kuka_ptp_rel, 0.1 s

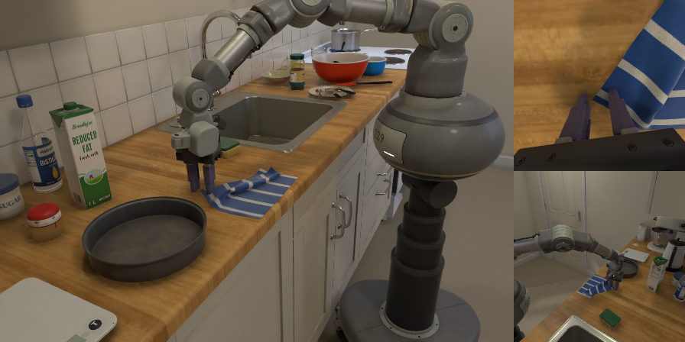R joints 8 73 24 58 -29 55 -35, 671 41 923, 0 0 -100, -80 60 0, 29. Torso joints 255. Camera 769 938 1380, -23 -87 -43, -96 27 -4

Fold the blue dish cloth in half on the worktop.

PTP_REL {A1 0.04, A2 -0.32, A3 -0.06, A4 0.77, A5 -0.02, A6 -0.44, A7 0.27}
GRIP(0.4)
